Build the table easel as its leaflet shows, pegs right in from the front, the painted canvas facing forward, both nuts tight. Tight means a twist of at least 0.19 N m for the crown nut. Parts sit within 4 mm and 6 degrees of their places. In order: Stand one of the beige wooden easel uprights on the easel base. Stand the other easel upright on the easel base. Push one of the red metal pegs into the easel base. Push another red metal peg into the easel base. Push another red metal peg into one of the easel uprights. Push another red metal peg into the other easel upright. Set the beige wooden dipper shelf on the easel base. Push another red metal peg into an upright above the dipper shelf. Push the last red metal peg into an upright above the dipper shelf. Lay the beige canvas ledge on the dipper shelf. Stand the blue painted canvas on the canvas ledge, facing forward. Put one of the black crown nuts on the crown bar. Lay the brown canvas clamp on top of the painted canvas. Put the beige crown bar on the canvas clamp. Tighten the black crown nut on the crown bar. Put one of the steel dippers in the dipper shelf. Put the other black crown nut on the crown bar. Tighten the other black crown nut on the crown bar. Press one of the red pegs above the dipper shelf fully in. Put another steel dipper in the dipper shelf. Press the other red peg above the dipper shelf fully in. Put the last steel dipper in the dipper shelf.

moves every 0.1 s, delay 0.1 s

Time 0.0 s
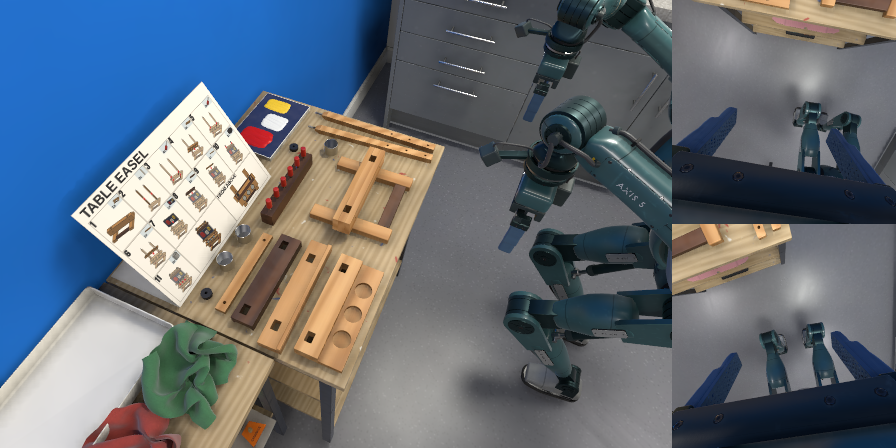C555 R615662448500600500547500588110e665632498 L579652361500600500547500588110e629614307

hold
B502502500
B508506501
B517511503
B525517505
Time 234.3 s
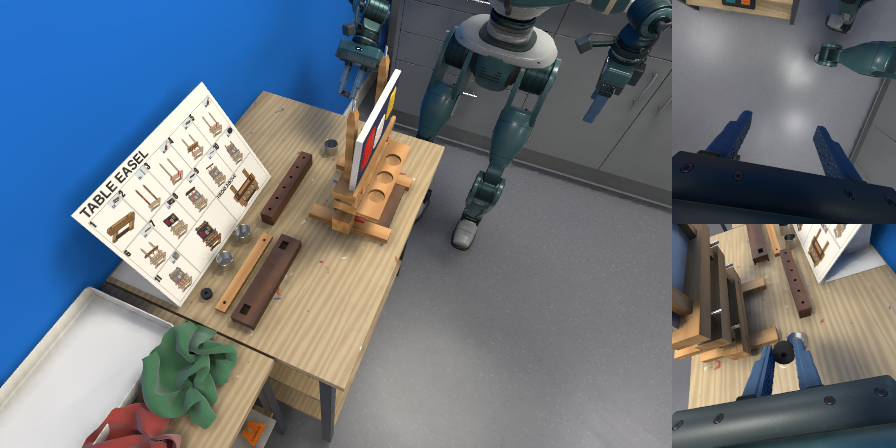C555 R515687486466565432411501545024e532681594 L647663445499600500550500587076e723605454

R534489487485499508500 L510498496
R535488485485499508500 L511499496
R535489485484499508500 L511499496
R535490486484499508500 L509498496
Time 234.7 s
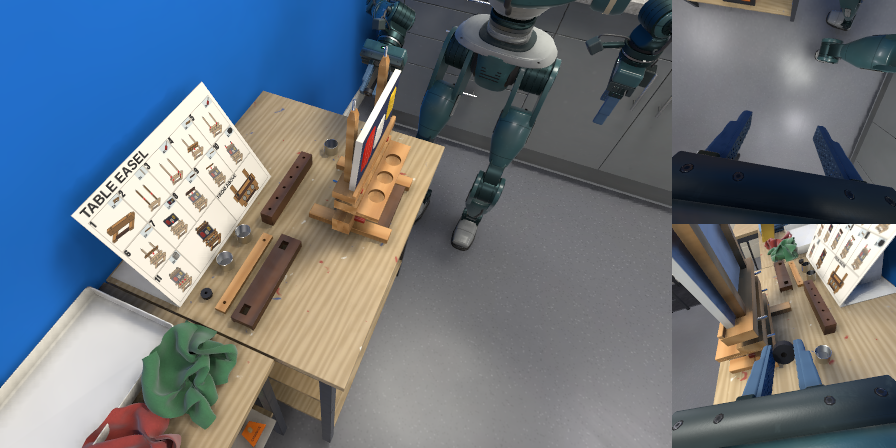C555 R527683482461546420410500544024e544687594 L651662443499600500550500587076e726607456

R534491488486499508500 L506499498
R530491489487500507500e539508500 L503499499
R522493492490500505500e529504500 L502500499
R514496495494499503500
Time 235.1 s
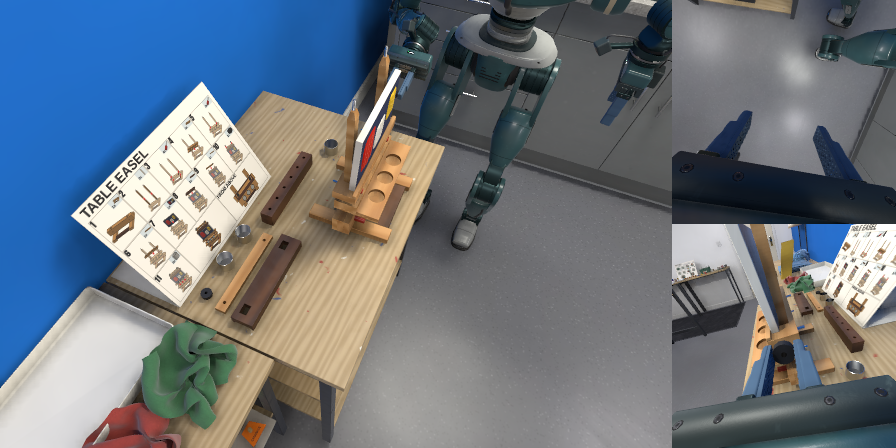C555 R542679476458524412410500543024e563693595 L654661442499600500550500587076e728609458

R507498498497499502500 L500500500
R502499499
hold
hold
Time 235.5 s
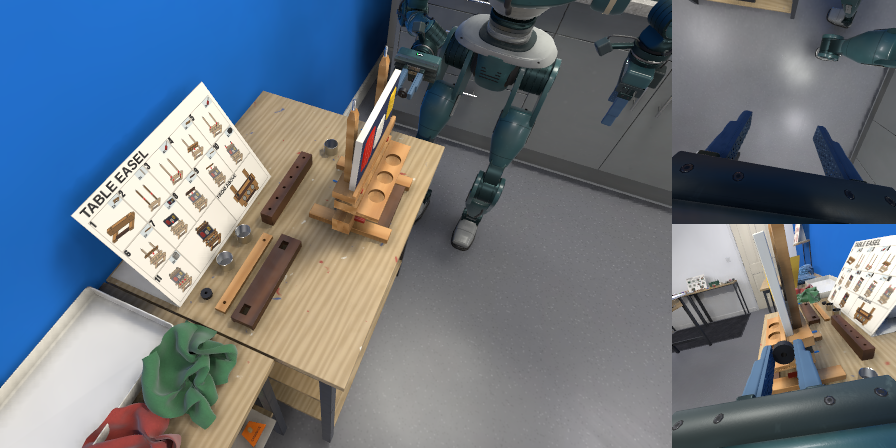C555 R546678475458517411409499542024e568693595 L654661442500600500550500587076e728609458

hold
B500502497
B499505492
B498509487
B498513481
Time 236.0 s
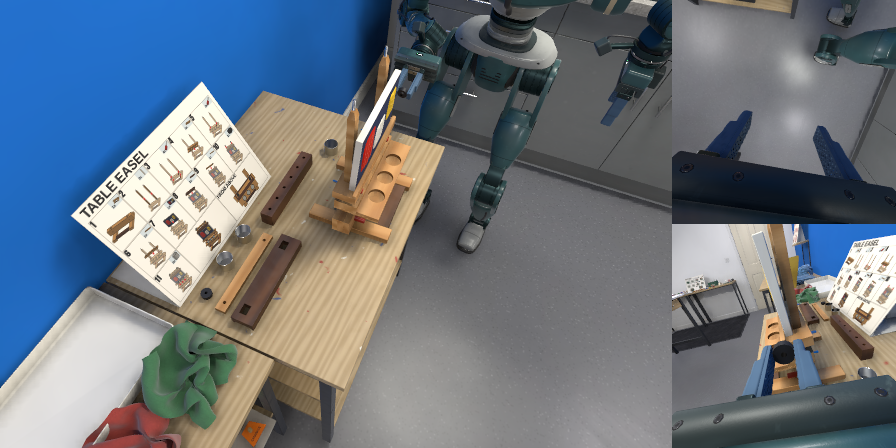C555 R546678475457517411410499543024e569693595 L654661441500600500551500586076e728609457

B498517476
B497520470
B496523466
B496526462
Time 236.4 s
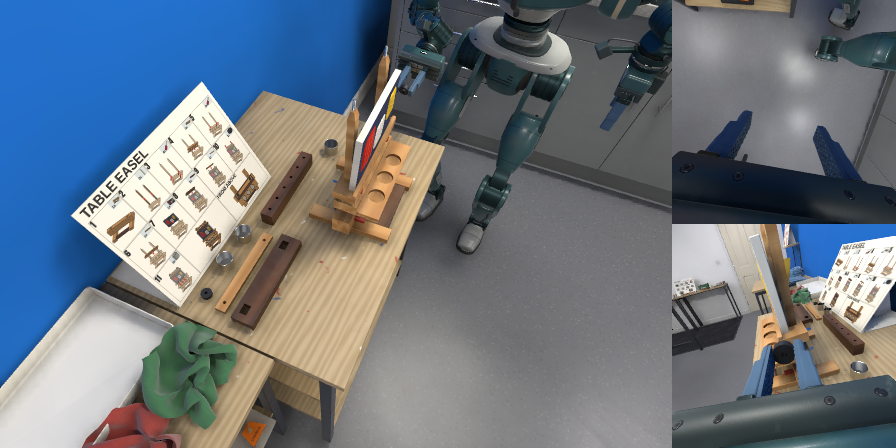C555 R547678479451517414413499550024e578693596 L653661437500600500556500583076e728609447

R500500500 B496529458
B496532454
B496534451
B495535448
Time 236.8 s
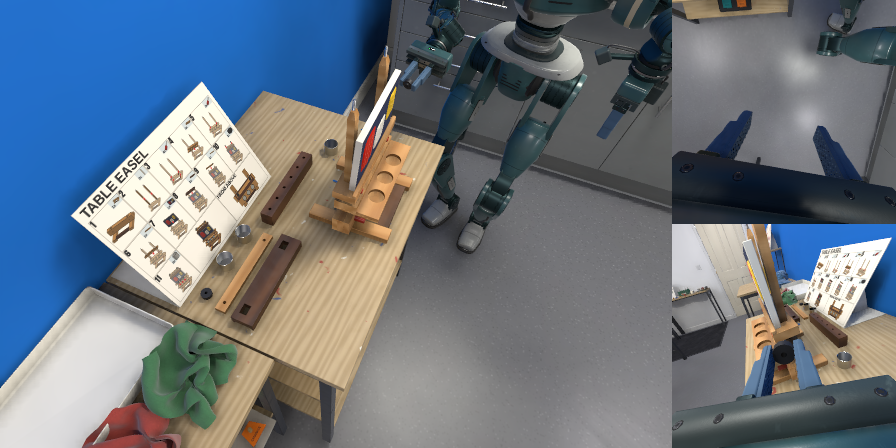C555 R551678485439517422421499562024e601693597 L649661429500600500568500574076e724609426

B495536446
B495538444
B496539443
B495539443
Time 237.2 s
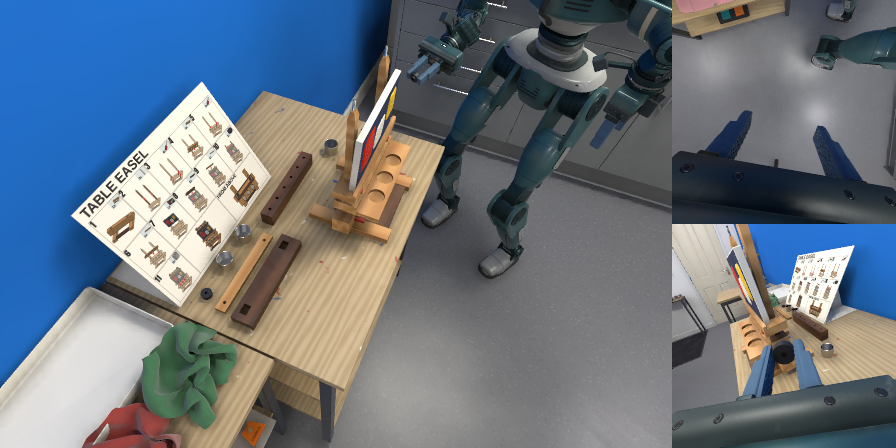C555 R555678491429517432431499572024e619693595 L645661421500600500578500563076e719609410

B495539443
B495538444
B496537445
B496536447
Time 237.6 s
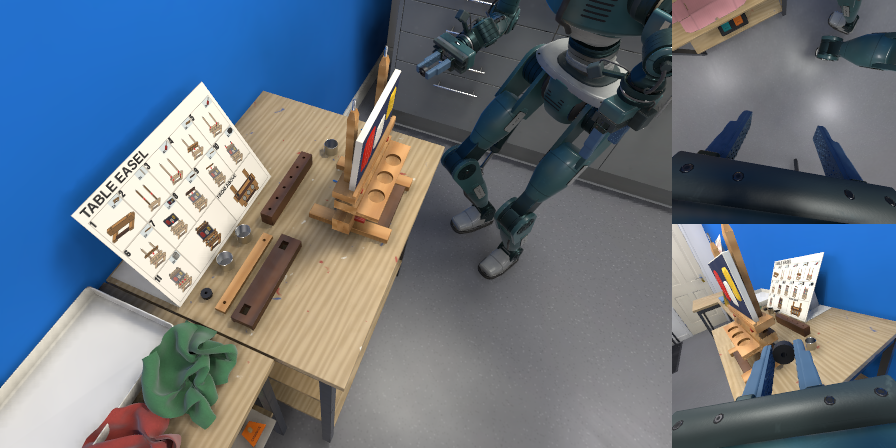C555 R562678498418517445444499583024e642693589 L638661413500600500587500549076e709609389

B495535449
B495533451
B496531455
B496528459
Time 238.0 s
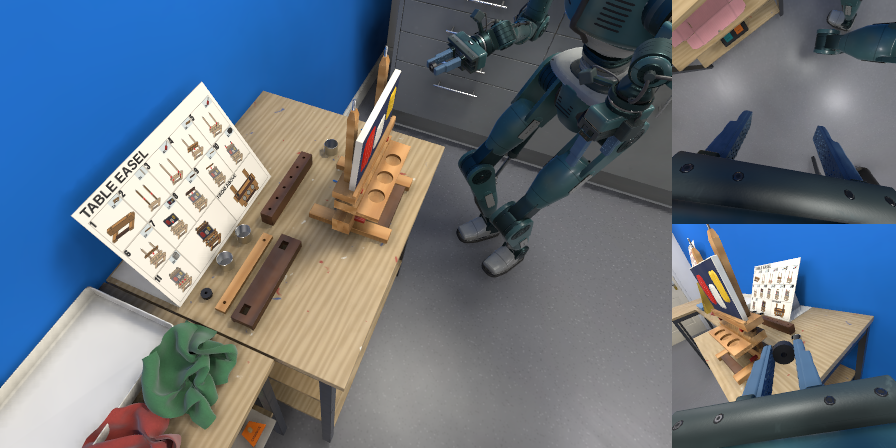C555 R568678502410517459458499591024e662693580 L630661407500600500594500534076e697609372

B496525463
B497522467
B497519472
B498515478
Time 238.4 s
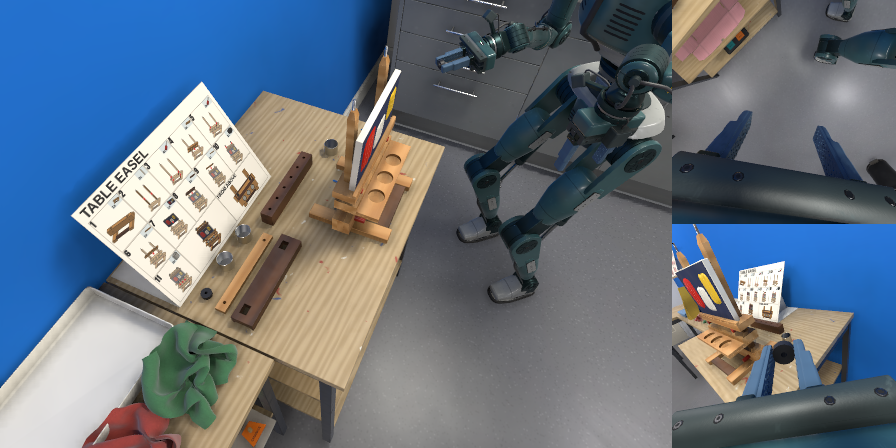C555 R573678505406517469469499595024e675693571 L624661403500600500597500523076e686609361

B498512483
B499508488
B499504493
B500502498
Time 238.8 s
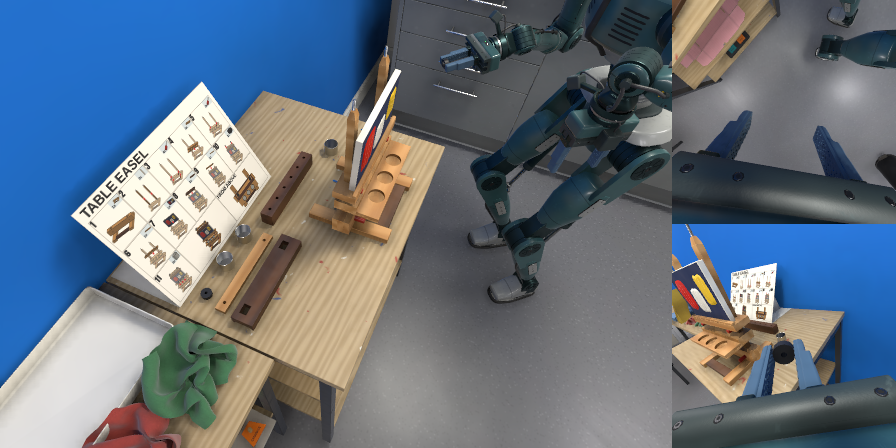C555 R576678506405517475474499597024e682693567 L621661401500600500598500518076e681609356

B500502498
B501505496
B502508493
B503511490
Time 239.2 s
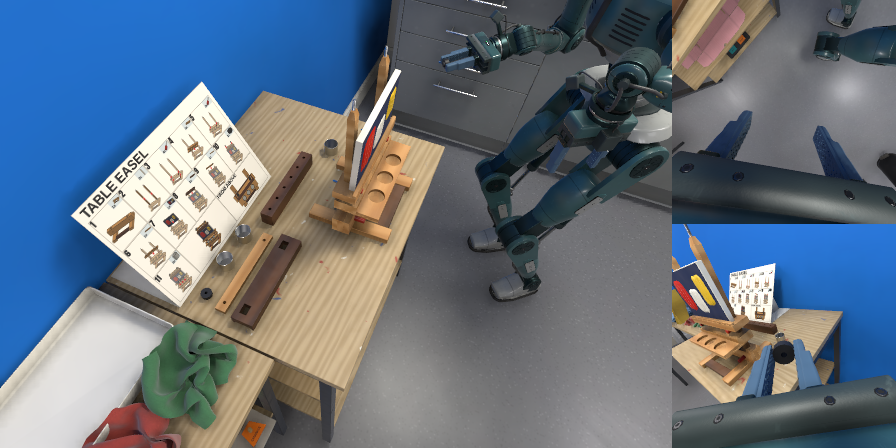C555 R576678506404517476475499597024e683693564 L620661401500600500599500517076e679609354

B504513488
B505516486
B505518483
B506521481
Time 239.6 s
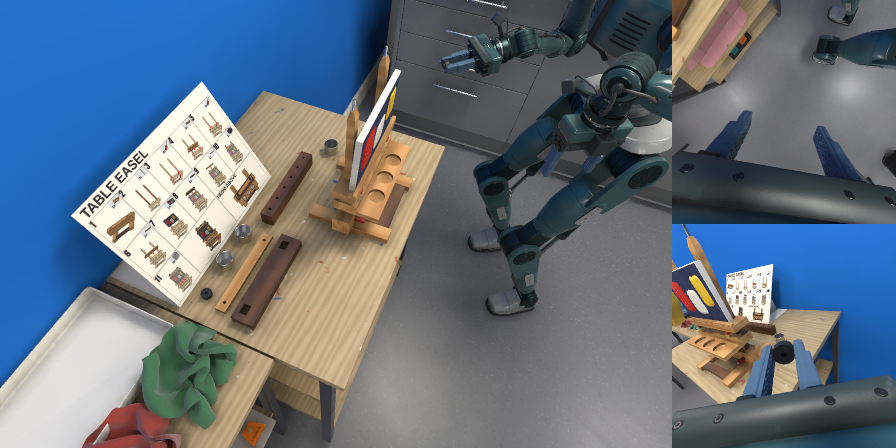C555 R576678504404517479478499598024e684693560 L616661398500600500599500514076e674609349

B506523479
B507525477
B508527475
B509529474
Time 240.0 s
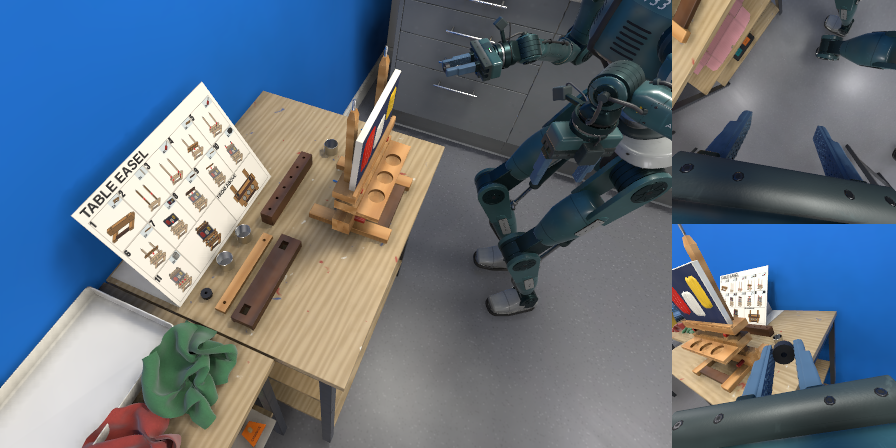C555 R576678501403517485485499599024e687693550 L609661392500600500600500507076e664609340

B509530472
B509532471
B510534469
B511535468
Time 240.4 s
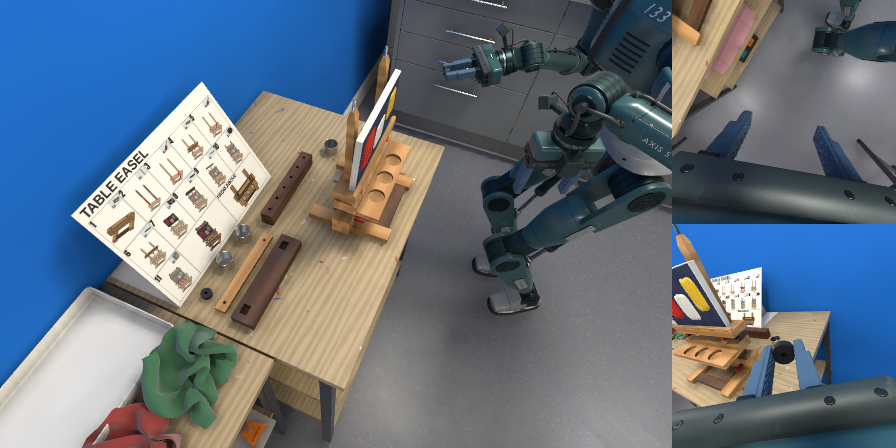C555 R575678497402517493493499600024e690693536 L599661386500600500600500499076e650609329

B511536467
B511537466
B511538465
B512539464
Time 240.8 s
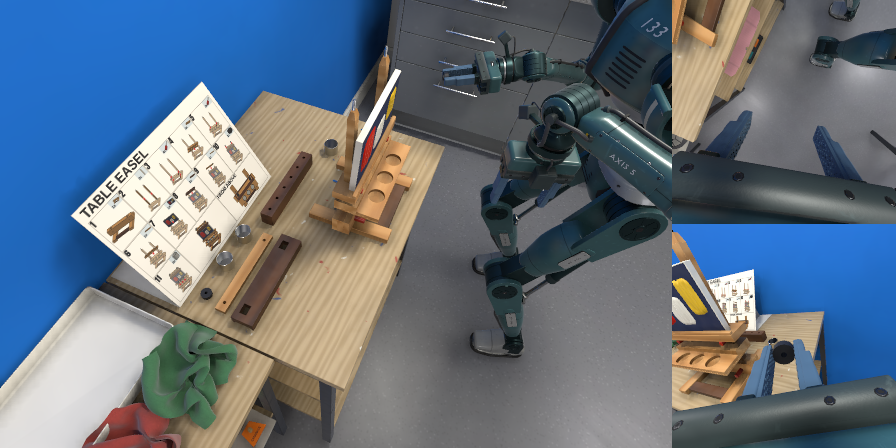C555 R574678491402517503503499600024e692693519 L587661379500600500599500489076e631609317

B512539464
B512539464
B512539463
B512540463
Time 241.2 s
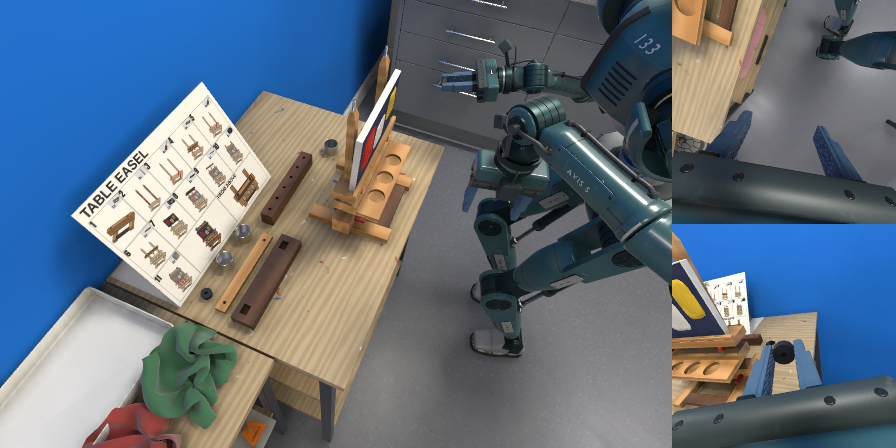C555 R572678486402517514514499599024e693693501 L572661373500600500598500478076e610609307

B512540464
B512539465
B511538465
B511537465
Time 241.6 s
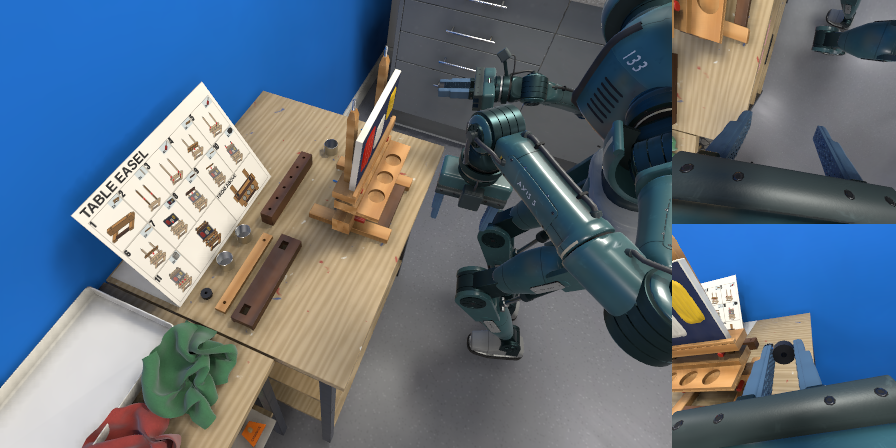C555 R569678481405517526526499597024e690693478 L555661368500600500594500466076e582609297

B511536466
B511535468
B510534469
B509533470
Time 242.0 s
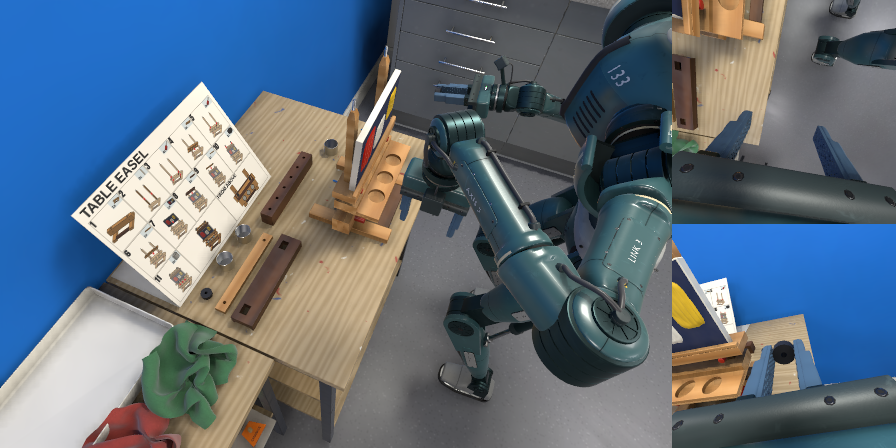C555 R567678477408517534534499594024e688693466 L543661366500600500591500458076e566609294

B509532471
B509530473
B508527475
B507525477
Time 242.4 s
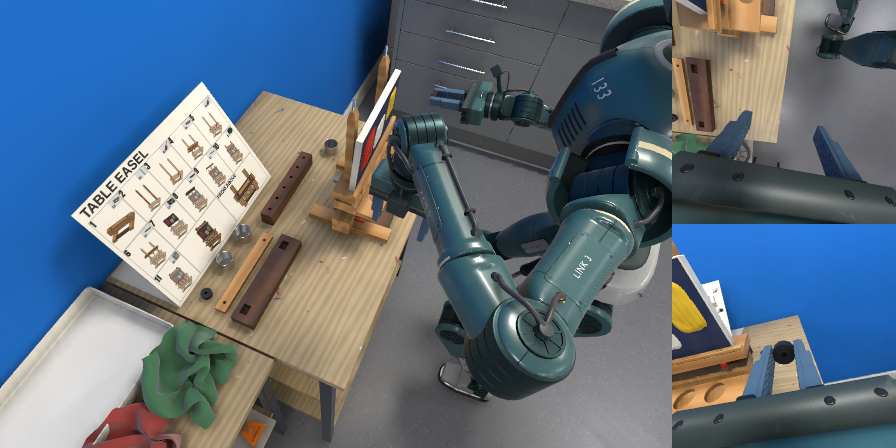C555 R564678473411517542543499590024e684693451 L530661365500600500587500450076e547609291

B507523478
B506521480
B505519483
B505517485
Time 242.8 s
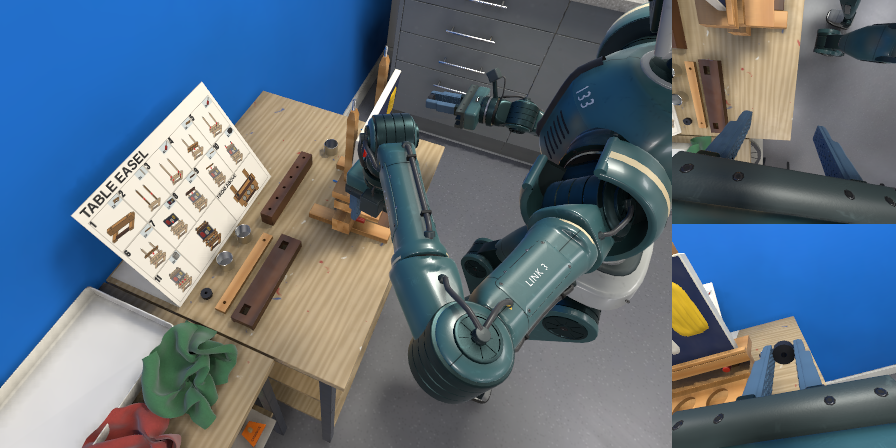C555 R562678471414517548549499587024e680693441 L521661365500600500583500445076e533609290

B504514487
B503511490
B502508493
B502506495
